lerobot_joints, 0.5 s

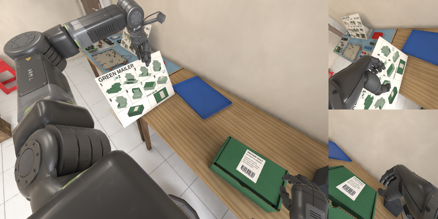R joints 34 60 -79 144 -36 -73 86, 374 -156 956, 65 7 -76, 75 15 65, 15, tips 15 32 124, 21 62 125, 4 62 125, -12 63 122, -27 65 109. L joints 126 79 -114 92 79 -83 57, 445 516 1092, -10 -22 -97, -71 -67 22, 46, tips 15 -16 124, 21 -78 125, 4 -77 125, -13 -78 121, -28 -80 109. Torso joints 329. Base. Head 42 48. Camera 57 54 1418, 49 45 -75, 67 -74 -1
{"right_j1.pos": 33.7, "right_j2.pos": 60.4, "right_j3.pos": -79.3, "right_j4.pos": 143.9, "right_j5.pos": -35.7, "right_j6.pos": -72.9, "right_j7.pos": 85.6, "right_grip.pos": 16, "right_thumb_x.pos": 14.9, "right_thumb_y.pos": 31.6, "right_thumb_z.pos": 124.1, "right_index_x.pos": 21.0, "right_index_y.pos": 61.9, "right_index_z.pos": 125.4, "right_middle_x.pos": 4.0, "right_middle_y.pos": 61.9, "right_middle_z.pos": 125.3, "right_ring_x.pos": -12.1, "right_ring_y.pos": 62.7, "right_ring_z.pos": 121.7, "right_little_x.pos": -27.2, "right_little_y.pos": 64.8, "right_little_z.pos": 109.3, "left_j1.pos": 126.0, "left_j2.pos": 79.0, "left_j3.pos": -114.1, "left_j4.pos": 92.1, "left_j5.pos": 79.2, "left_j6.pos": -82.9, "left_j7.pos": 57.3, "left_grip.pos": 48, "left_thumb_x.pos": 14.9, "left_thumb_y.pos": -16.3, "left_thumb_z.pos": 124.2, "left_index_x.pos": 21.3, "left_index_y.pos": -77.6, "left_index_z.pos": 125.4, "left_middle_x.pos": 4.0, "left_middle_y.pos": -77.0, "left_middle_z.pos": 125.0, "left_ring_x.pos": -12.6, "left_ring_y.pos": -77.6, "left_ring_z.pos": 121.4, "left_little_x.pos": -27.9, "left_little_y.pos": -79.7, "left_little_z.pos": 109.0, "t1.pos": 329.0, "forward.pos": 0.0, "left.pos": 0.0, "turn_left.pos": 0.0, "pan.pos": 42.0, "tilt.pos": 47.8}

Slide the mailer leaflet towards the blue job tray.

{"right_j1.pos": 33.7, "right_j2.pos": 60.4, "right_j3.pos": -79.3, "right_j4.pos": 143.9, "right_j5.pos": -35.6, "right_j6.pos": -72.9, "right_j7.pos": 85.6, "right_grip.pos": 16, "right_thumb_x.pos": 14.8, "right_thumb_y.pos": 31.0, "right_thumb_z.pos": 124.1, "right_index_x.pos": 21.0, "right_index_y.pos": 62.4, "right_index_z.pos": 125.4, "right_middle_x.pos": 4.0, "right_middle_y.pos": 61.8, "right_middle_z.pos": 125.1, "right_ring_x.pos": -12.1, "right_ring_y.pos": 62.8, "right_ring_z.pos": 121.7, "right_little_x.pos": -27.2, "right_little_y.pos": 64.8, "right_little_z.pos": 109.3, "left_j1.pos": 124.1, "left_j2.pos": 72.3, "left_j3.pos": -115.4, "left_j4.pos": 68.2, "left_j5.pos": 76.4, "left_j6.pos": -90.1, "left_j7.pos": 68.0, "left_grip.pos": 48, "left_thumb_x.pos": 15.0, "left_thumb_y.pos": -16.1, "left_thumb_z.pos": 124.2, "left_index_x.pos": 21.2, "left_index_y.pos": -77.6, "left_index_z.pos": 125.4, "left_middle_x.pos": 4.0, "left_middle_y.pos": -77.1, "left_middle_z.pos": 124.9, "left_ring_x.pos": -12.6, "left_ring_y.pos": -77.7, "left_ring_z.pos": 121.3, "left_little_x.pos": -27.8, "left_little_y.pos": -79.8, "left_little_z.pos": 109.0, "t1.pos": 328.5, "forward.pos": 0.1, "left.pos": 0.1, "turn_left.pos": 0.0, "pan.pos": 42.0, "tilt.pos": 47.8}
